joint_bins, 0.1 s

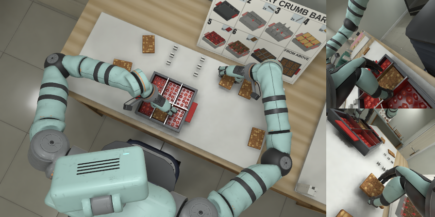R joints 68 50 -50 71 131 -87 -35, 572 -180 51, 0 0 -100, 5 100 0, 49, tips 13 8 105, 17 69 106, 4 69 105. L joints 65 44 -55 124 101 -79 19, 350 3 74, -1 0 -100, 1 100 0, 54, tips 13 -6 104, 18 -72 105, 4 -73 105. Torso joints 243. Base. Camera 181 -77 1112, 16 7 -98, 41 -91 0

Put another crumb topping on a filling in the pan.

130 130 127 141 126 130 140 98 128 131 127 128 126 128 128 127 127 129 132 131 124 133 128 124 181 128 128 128 128 128 128 128 128 128 128 128 128 128
